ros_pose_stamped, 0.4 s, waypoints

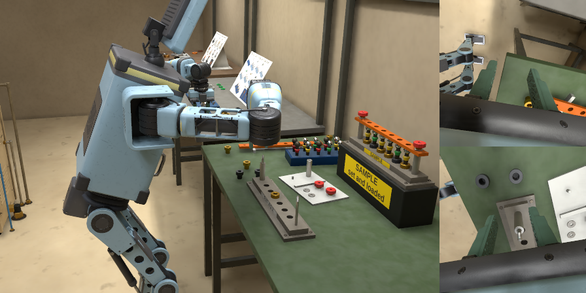R 444 -124 151, 0 0 -100, 100 -6 0, 46. L 344 342 133, 0 1 -100, 100 -5 0, 46. Base. Camera -128 -1566 731, 26 90 -36, 96 -28 0
right_pose: {position: {x: 0.4441, y: -0.1237, z: 0.1510}, orientation: {x: -0.727, y: -0.686, z: -0.001, w: 0.002}}
right_gripper: {position: 0.0462}
left_pose: {position: {x: 0.3443, y: 0.3420, z: 0.1334}, orientation: {x: -0.724, y: -0.690, z: -0.001, w: 0.003}}
left_gripper: {position: 0.0455}
base: {forward: 0.0000, left: 0.0000, turn_left: 0.000}

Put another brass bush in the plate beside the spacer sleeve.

right_pose: {position: {x: 0.4486, y: 0.0052, z: 0.0596}, orientation: {x: -0.727, y: -0.686, z: -0.002, w: 0.003}}
left_pose: {position: {x: 0.3440, y: 0.3417, z: 0.1334}, orientation: {x: -0.724, y: -0.690, z: -0.001, w: 0.003}}
